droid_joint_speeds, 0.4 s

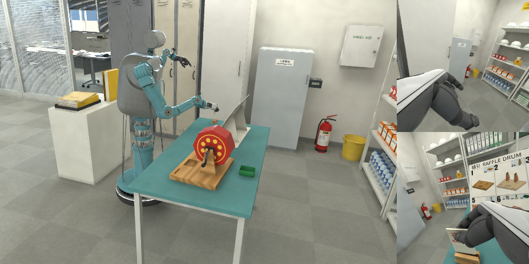R joints 31 -1 -45 86 -9 -43 93, 561 103 112, 29 77 -57, 94 -33 4, 0, tips 15 37 124, 21 51 126, 4 52 125. L joints -10 41 84 130 77 -97 59, 304 522 382, 64 -45 -62, -58 -82 0, 47, tips 15 -4 125, 15 -89 125, 7 -44 75. Torso joints 299. Base. Camera 468 -2016 756, -1 93 -37, 100 3 4

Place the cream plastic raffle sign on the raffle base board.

[0.04, 0.22, -0.15, 0.74, 0.41, -0.48, -0.21, 1.00, 0.000, 0.000, 0.000, 0.000, 0.000, 0.000, 0.000, 0.000, 0.000, 0.00, 0.00, 0.00, 0.00, 0.00, 0.00, 0.00, 0.51, 0.000, 0.000, 0.000, 0.000, 0.000, 0.000, 0.000, 0.000, 0.000, -0.001, 0.000, 0.000, 0.000]
